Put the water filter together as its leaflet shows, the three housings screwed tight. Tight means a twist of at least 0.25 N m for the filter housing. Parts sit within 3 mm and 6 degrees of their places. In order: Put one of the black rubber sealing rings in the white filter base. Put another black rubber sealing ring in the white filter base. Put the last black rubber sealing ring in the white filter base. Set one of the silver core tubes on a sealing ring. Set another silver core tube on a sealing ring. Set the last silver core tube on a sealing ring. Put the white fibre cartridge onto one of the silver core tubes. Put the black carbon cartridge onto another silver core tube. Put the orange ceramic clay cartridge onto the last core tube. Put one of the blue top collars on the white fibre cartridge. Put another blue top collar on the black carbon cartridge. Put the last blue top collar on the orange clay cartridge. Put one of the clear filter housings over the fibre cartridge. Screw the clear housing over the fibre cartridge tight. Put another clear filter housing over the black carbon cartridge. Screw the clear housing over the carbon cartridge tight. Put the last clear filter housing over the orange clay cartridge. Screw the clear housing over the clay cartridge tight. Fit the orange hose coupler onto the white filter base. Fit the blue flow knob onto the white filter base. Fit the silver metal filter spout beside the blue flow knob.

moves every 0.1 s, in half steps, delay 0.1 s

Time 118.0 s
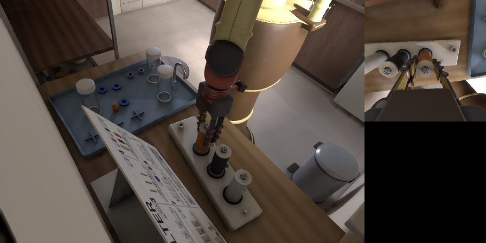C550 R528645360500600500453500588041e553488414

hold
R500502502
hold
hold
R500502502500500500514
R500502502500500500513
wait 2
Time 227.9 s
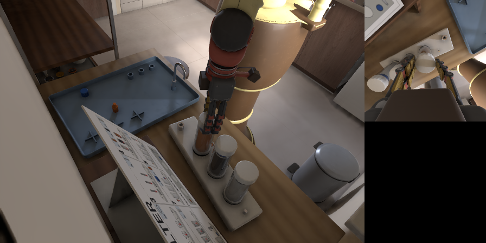C550 R528629360500600500502500600057e555478421

R500504502498614500500
R500504502500616500500
R501504504500614500500
R501504504500614500500
R501504504500614500500
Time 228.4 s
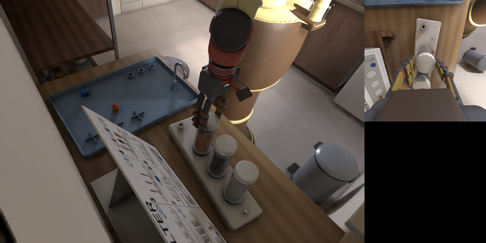C550 R528629360501600500584500554057e555478421

R501504504500614500500
R501504504500606500500
R500504502500570500500
R500504502500530500500
hold
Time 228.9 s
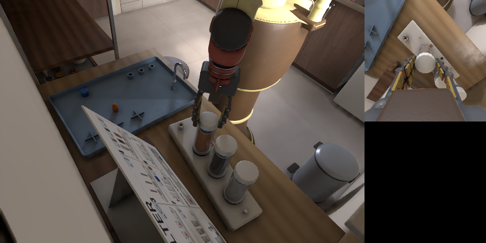C550 R528629360500600499597500477057e555478421

hold
R500504502500502500514
R500504502500502500509
hold
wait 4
R501502504
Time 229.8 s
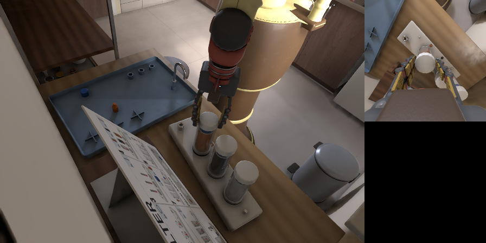C550 R528629360500600499597500476059e555478421

R503496506500500500500
hold
R503494504500492500500
R500492502500456500500
R498490502500416500500
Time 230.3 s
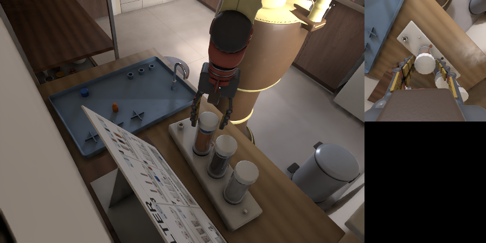C550 R528630360500600500597500478066e555478421

R498492502498394500500
R501494504498390500500
R503496504500388500500
R501496504500388500500
R500496502498388500500
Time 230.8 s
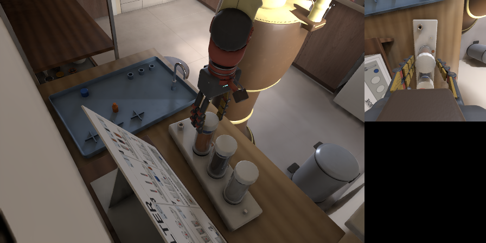C550 R528629360500600500581500559066e556478421

R501498504498390500500
R501496504500390500500
R501496504500388500500
R500496502498388500500
R500498502498388500500
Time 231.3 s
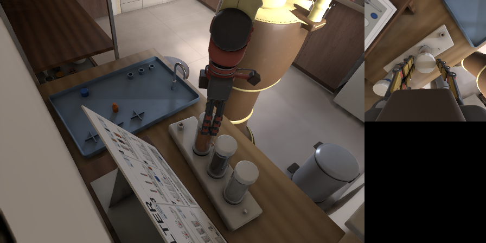C550 R528629360500600500496500600066e556478421

R500496502500390500500
R501496504500390500500
R501496504498388500500
R501498504498388500500
R500496502498388500500
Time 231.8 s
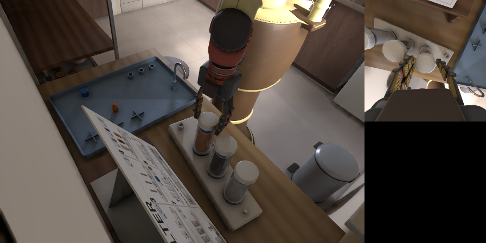C550 R528629360501600500415501552066e555478421

R500496502500390500500
R500496502498390500500
R501498504498388500500
R501496504498388500500
R501496504498388500500
